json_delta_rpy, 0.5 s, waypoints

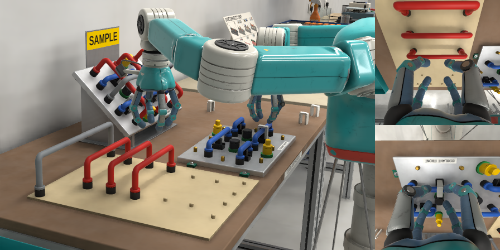R 328 -52 84, 0 0 -100, 70 71 0, 36, tips 0 -25 123, 25 0 123, 0 25 123, -24 0 123. L 469 348 146, 0 0 -100, 71 -70 0, 41, tips 0 27 123, 28 0 123, 0 -28 123, -28 0 123. Base. Camera -67 1396 477, 38 -88 -27, -91 -41 3

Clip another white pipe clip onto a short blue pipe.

{"right": {"position": {"x": -12.2, "y": -87.5, "z": 3.8}, "rotation": {"roll": 0.1, "pitch": -0.1, "yaw": -4.1}, "grip": 0.30, "thumb": {"thumb_x": 0.0, "thumb_y": -1.6, "thumb_z": 0.0}, "index": {"index_x": 1.6, "index_y": 0.0, "index_z": 0.0}, "middle": {"middle_x": 0.0, "middle_y": 1.0, "middle_z": 0.0}, "ring": {"ring_x": -2.1, "ring_y": 0.0, "ring_z": 0.0}}, "left": {"position": {"x": -0.1, "y": -0.3, "z": 0.1}, "thumb": {"thumb_x": 0.0, "thumb_y": 0.1, "thumb_z": 0.0}, "index": {"index_x": 0.1, "index_y": 0.0, "index_z": -0.1}, "middle": {"middle_x": 0.0, "middle_y": -0.1, "middle_z": -0.1}, "ring": {"ring_x": -0.1, "ring_y": 0.0, "ring_z": 0.0}}}
